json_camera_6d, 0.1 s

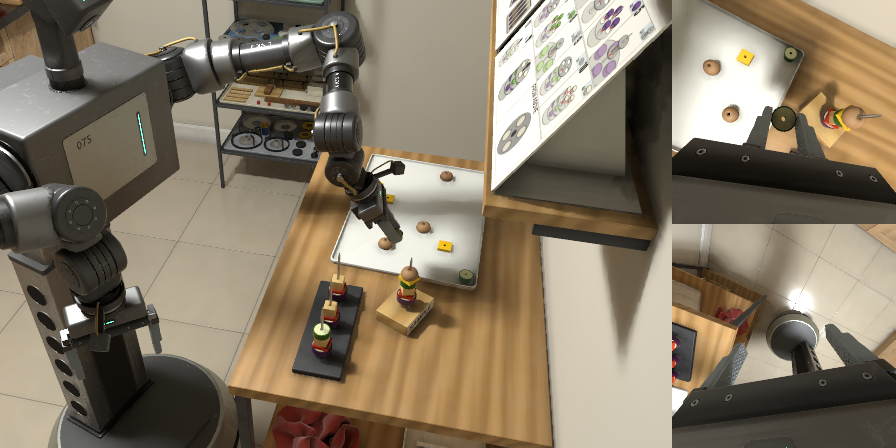R -346 212 1036, -3 77 63, -89 26 -36, 110. L 128 16 1426, 53 66 53, -1 63 -78, 33. Base. Camera 1053, 3 -77 -63
{"right": {"position": [-0.346, 0.212, 1.036], "rotation": [0.447, 0.577, -0.684, -0.894, 0.264, -0.361], "gripper": 0.110}, "left": {"position": [0.128, 0.016, 1.426], "rotation": [0.849, -0.402, -0.343, -0.014, 0.630, -0.776], "gripper": 0.033}, "base": [0.000, 0.000, 0.000]}

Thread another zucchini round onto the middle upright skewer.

{"right": {"position": [-0.346, 0.212, 1.036], "rotation": [0.447, 0.577, -0.684, -0.894, 0.265, -0.361], "gripper": 0.110}, "left": {"position": [0.086, 0.027, 1.383], "rotation": [0.852, -0.373, -0.368, -0.057, 0.632, -0.773], "gripper": 0.000}, "base": [0.000, 0.000, 0.000]}
